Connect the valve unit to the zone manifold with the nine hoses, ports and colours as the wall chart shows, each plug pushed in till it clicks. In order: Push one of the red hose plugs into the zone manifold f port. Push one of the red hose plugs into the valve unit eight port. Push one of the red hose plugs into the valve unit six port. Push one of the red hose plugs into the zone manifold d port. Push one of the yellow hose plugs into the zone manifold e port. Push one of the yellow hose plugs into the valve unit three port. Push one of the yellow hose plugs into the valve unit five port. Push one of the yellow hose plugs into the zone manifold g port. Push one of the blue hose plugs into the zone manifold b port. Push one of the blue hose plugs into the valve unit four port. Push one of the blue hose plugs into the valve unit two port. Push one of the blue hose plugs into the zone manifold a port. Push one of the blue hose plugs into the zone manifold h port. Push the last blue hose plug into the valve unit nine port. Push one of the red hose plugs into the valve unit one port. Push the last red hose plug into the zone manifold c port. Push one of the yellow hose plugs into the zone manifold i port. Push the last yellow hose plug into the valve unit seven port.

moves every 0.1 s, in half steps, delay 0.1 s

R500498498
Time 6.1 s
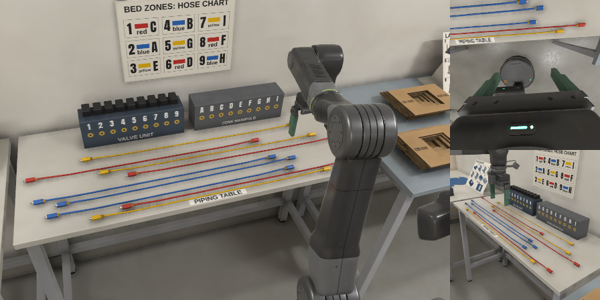C541 R573687484500600500594500535110e569617392

B503501500
B511504499
B522508499
B533512498
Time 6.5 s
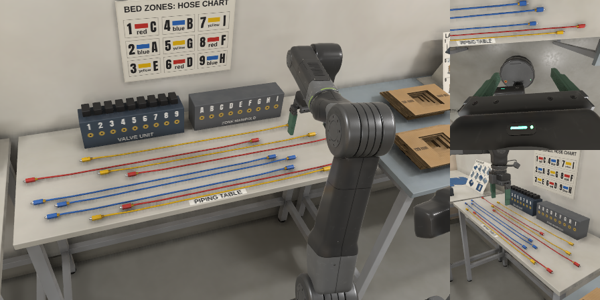C541 R571687486500600500594500535110e567617394

B542515498
B550517497
B556519497
B560521497
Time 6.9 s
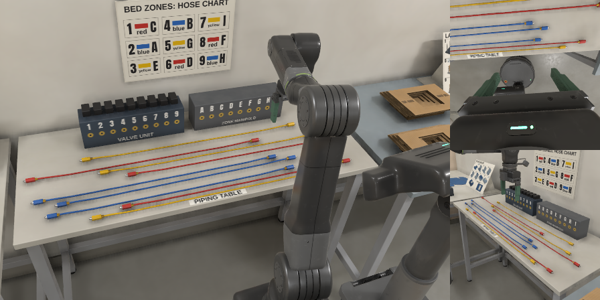C541 R559687502500600500594500534110e556617408

B562522497
B562522497
B559521497
B555519497
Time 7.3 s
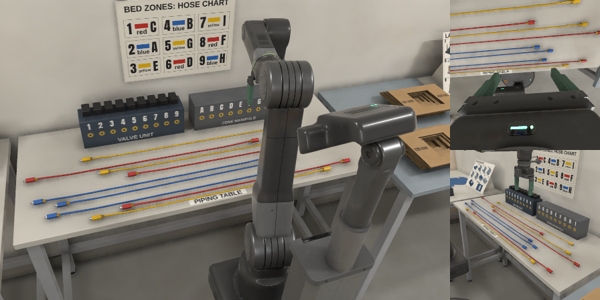C541 R542687525500600500594500533110e538617430

B549517497
B541514498
B531511498
B521507499
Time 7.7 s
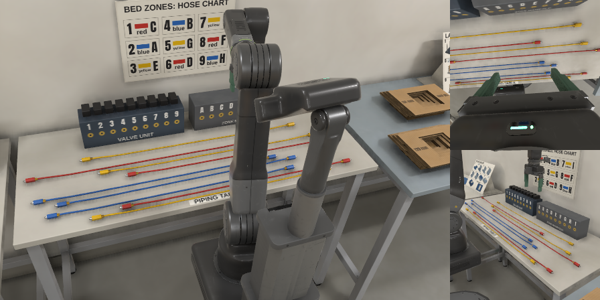C541 R529687541500600500594500533110e524617448

B510504500
hold
hold
hold
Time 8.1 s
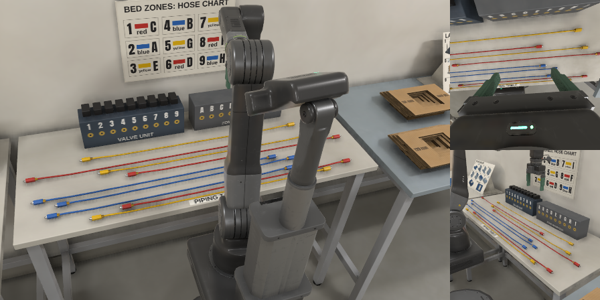C541 R527687544500600500595500533110e520617452

hold
hold
hold
R507516503500516500492
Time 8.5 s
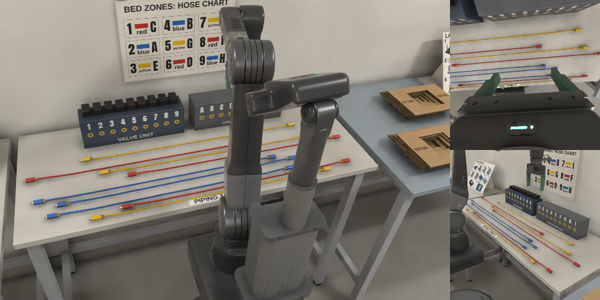C541 R527687544500600500595500533110e520617453

R514536505500534500479
R516552508500546500500
R519558510500552500467
R521562511500554500500
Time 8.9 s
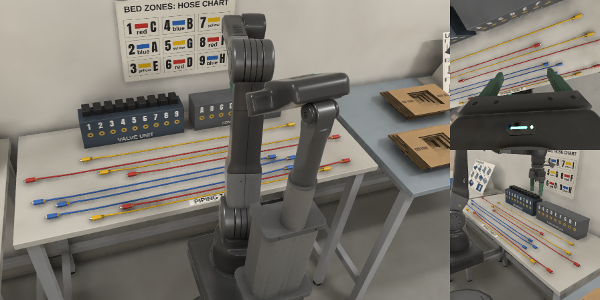C541 R530696546500600500600500506083e521617455

R521562511500554500488
R521562511500554500500
R521560511502556500488
R521562510502556500500
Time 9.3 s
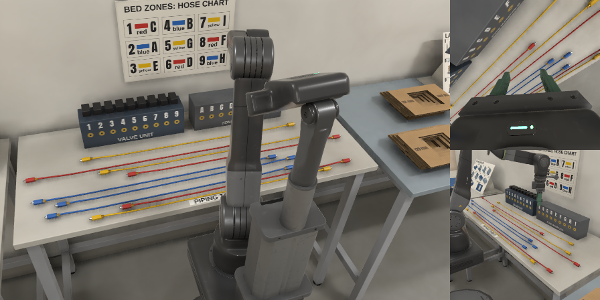C541 R535710549500600499594500465055e522619462

R520562508500554500488
R518562508500554500500
R517560510502556500488
R516562508502556500500
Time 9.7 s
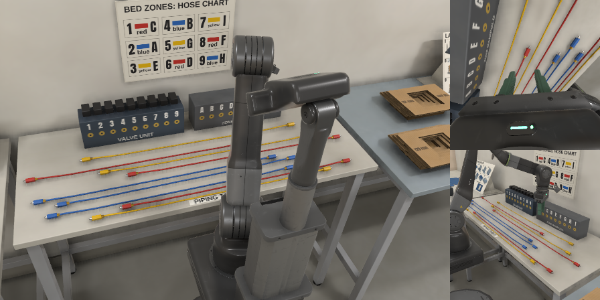C541 R539724551499600499571500430031e523622470

R516562507500554500497
R512556506500548500500
R505548503500540500500
R502540500500524500500
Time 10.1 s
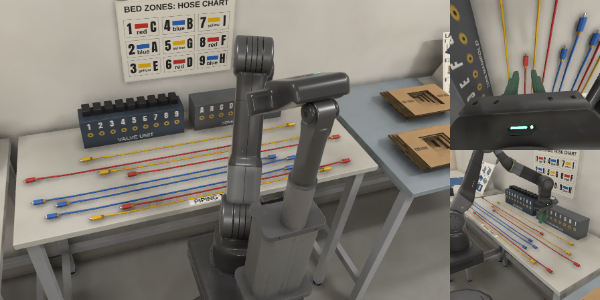C541 R542737553499600500540500408026e524626478

R502534500
R501520498
R500504498502500500500
R500498498
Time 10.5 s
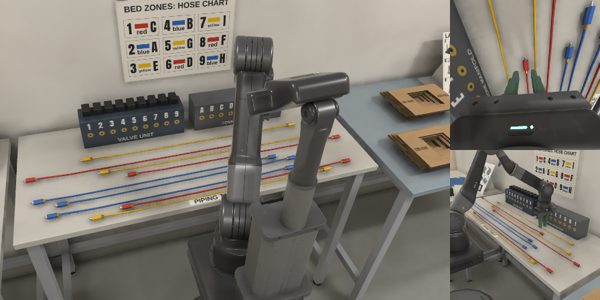C541 R542743554499600499533500406026e524628482

hold
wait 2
R499496496
hold
hold
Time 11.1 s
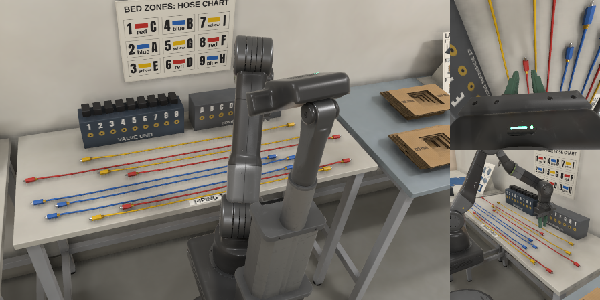C541 R542743553499600500533500406026e524628482

hold
R501510496500500498495
R503524493500500498494
R501534494
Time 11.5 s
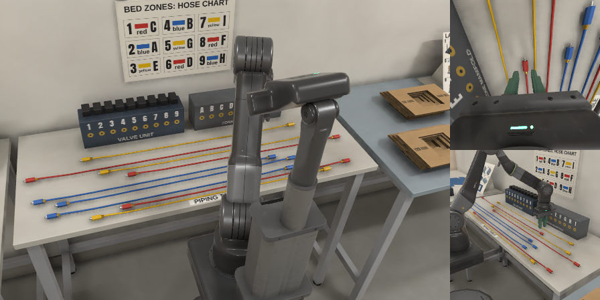C541 R542745553500600500533500406024e524628482

R501538496
R501534496
R501526498
R500520498
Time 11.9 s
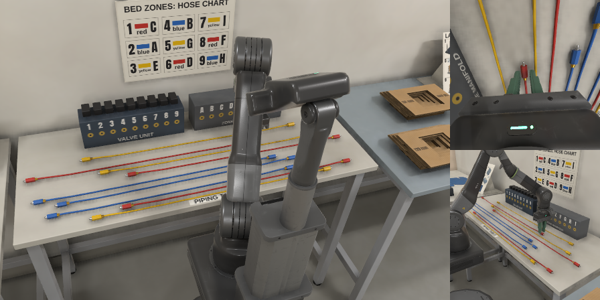C541 R543752553500600500533500406020e524631486

R500514498
R500506498
hold
hold
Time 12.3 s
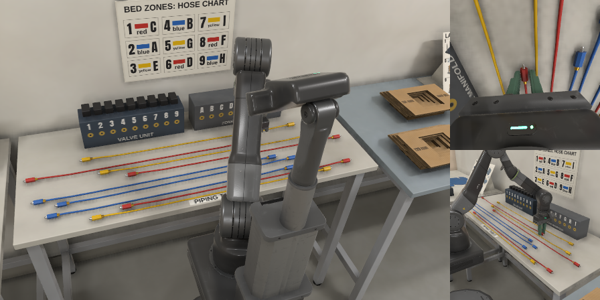C541 R543755553500600500533500406020e525632488

R500498498500500500481
hold
hold
hold
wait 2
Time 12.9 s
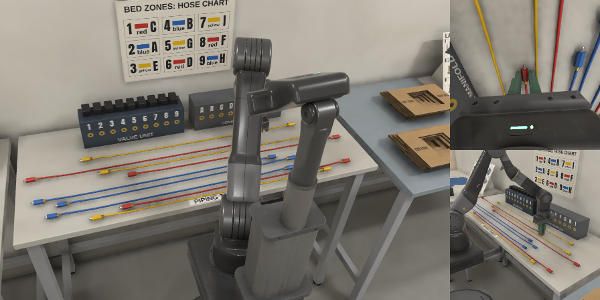C541 R543755553500600500533500406015e525632489

hold
hold
R500482500
R500466502
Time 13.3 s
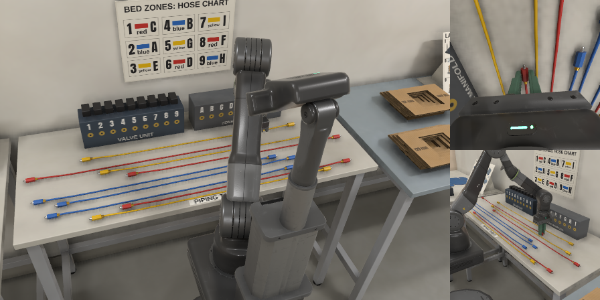C541 R543755553500600500533500406015e525632489

R500462502500494500500
R501468504500484500500
R501472504500470500500
R500470502500458500500
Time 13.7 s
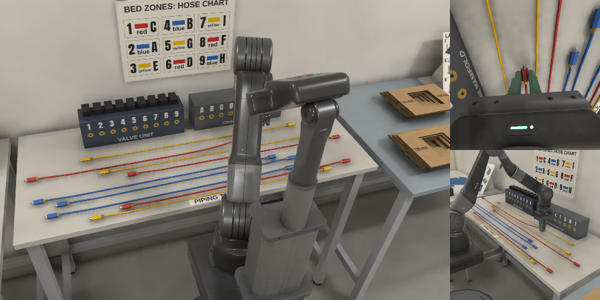C541 R543748554500600500538500408015e525630485

R499468502500452500500
R499466504500450500500
R499468506500448500500
R502468508500448500500
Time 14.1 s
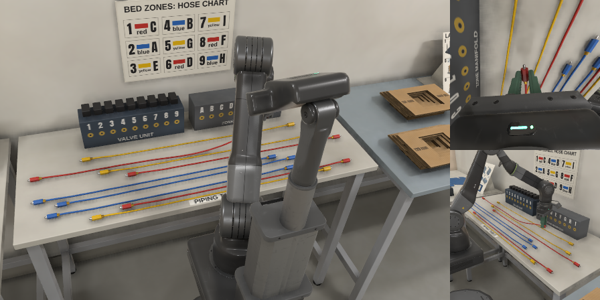C541 R543742555500600500567500426015e524628482

R500470510500450500500
R501470512500450500500
R502474516500448500500
R503480522500448500500
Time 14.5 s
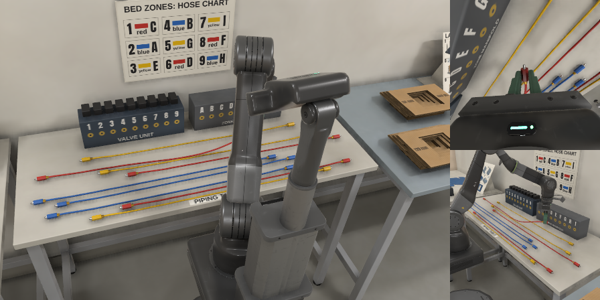C541 R543735558500600500590500457015e524628481

R502492526500448500500
R501502529500448500500
R498510527500450500500
R498514525500450500500
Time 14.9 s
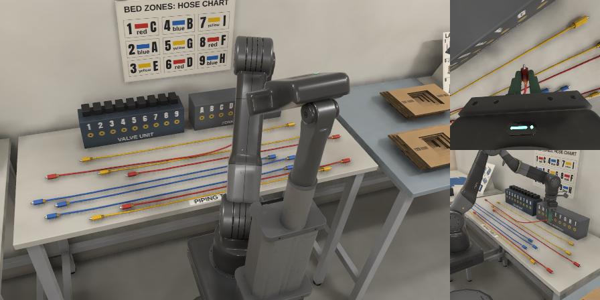C541 R544733564500600499600500496015e525630485

R497514521502454500500
R496514517502462500500
R492520518500478500500
R491526523500492500500
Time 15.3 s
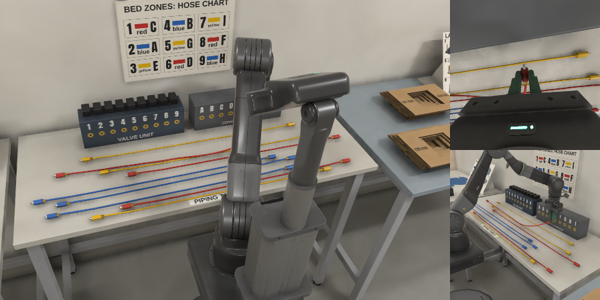C541 R543737569500600500596500529015e525633490

R488522527
R488512527
R492504516
hold
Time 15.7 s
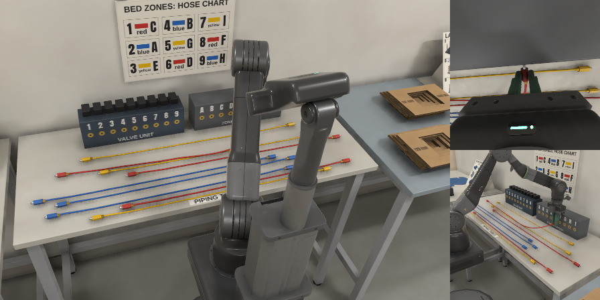C541 R541742575500600500595500533015e524637496

hold
hold
hold
R499500504
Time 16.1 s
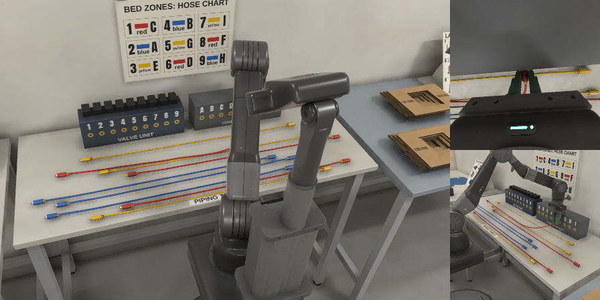C541 R540742576500600500595500533015e523638496

R497502513
R493502516
R492500516
R490496521
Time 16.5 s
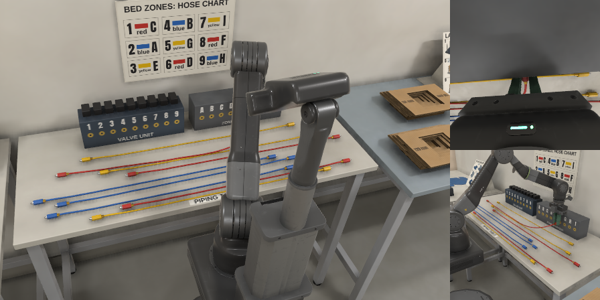C541 R540742578500600500595500533015e523639498

R491498525
R492498520
hold
R499498504
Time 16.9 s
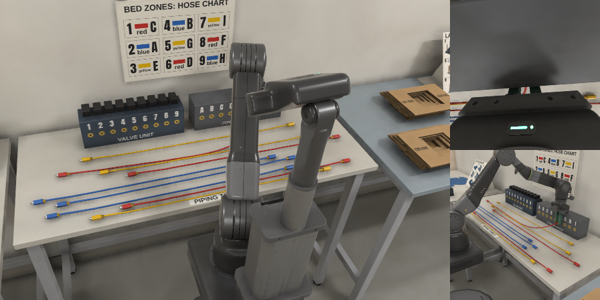C541 R539742581501600498595500533015e523642501

R500498498
hold
R500498498
hold
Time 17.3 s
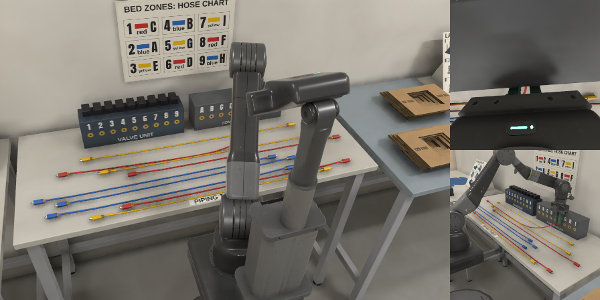C541 R539742581500600499595500533015e523641500

hold
R500498498500500500514
R500498498500500500510
hold
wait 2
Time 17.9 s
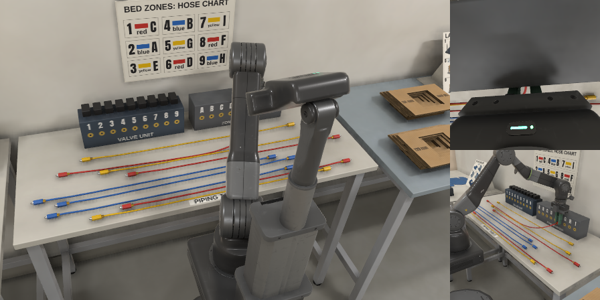C541 R539742581500600499595500533027e523641500

hold
hold
hold
R502478489
R501458477
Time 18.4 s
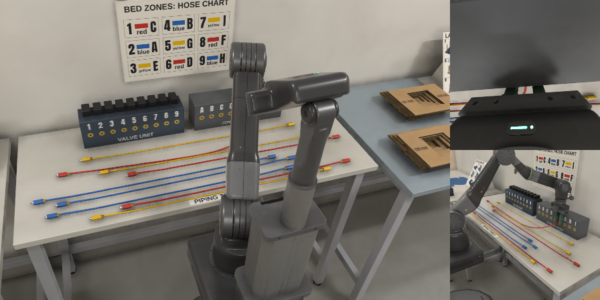C541 R539742581500600499595500533025e523641500

R492446465502494500500
R474446459500488500500
R446458453500482500500
R421476451500478500500
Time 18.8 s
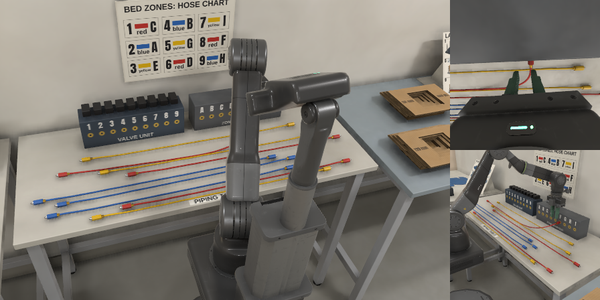C541 R535731574500600500592500538025e522634492

R404490449500474500500
R393498445498472500500
R388500444500470500500
R389498446500470502500
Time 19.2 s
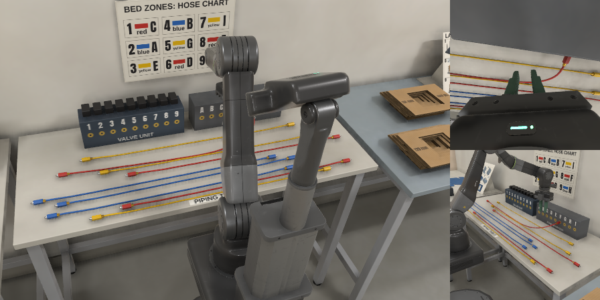C541 R514730562501600500583500556025e514628481

R389498446500470502500
R388498444498472500500
R388498444498472500500
R388498444500470502500
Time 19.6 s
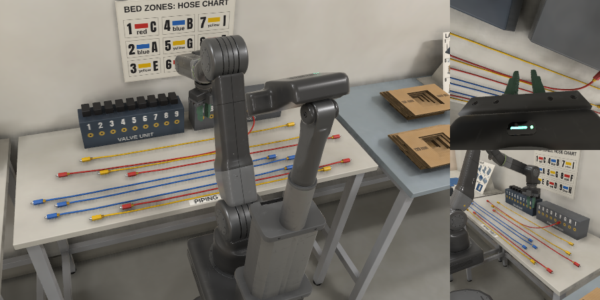C541 R489729550501600500568500573025e506625472

R388498444500470502500
R388500444500470502500
R387500446499470502500
R389498446498470500500
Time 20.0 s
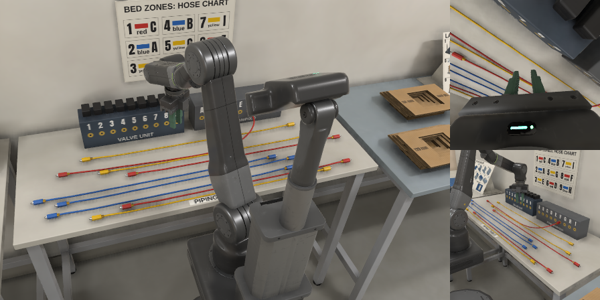C541 R465729538500600500550500587025e498624466

R389498446500472500500
R387498446500472502500
R389498446499470502500
R391498446499470502500
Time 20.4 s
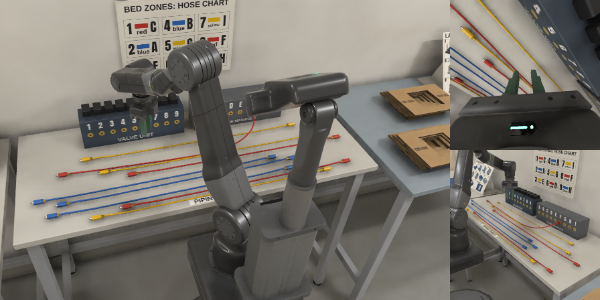C541 R440729527501600500530500595025e489625462

R391500447500470502500
R389498448500470502500
R391498447500470500500
R391498446498472500500
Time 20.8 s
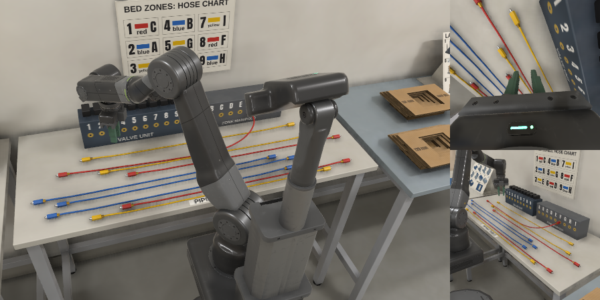C541 R415729515500600500507500600025e477629458

R391498446499472502500
R391500447500470502500
R395506448500470502500
R404516451500472502500
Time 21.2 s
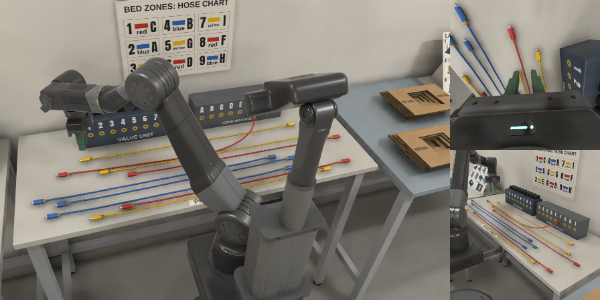C541 R391730503501600500485500599025e464635455

R423534462499476502500
R447550474498480500500
R472552486500488500500
R492544494
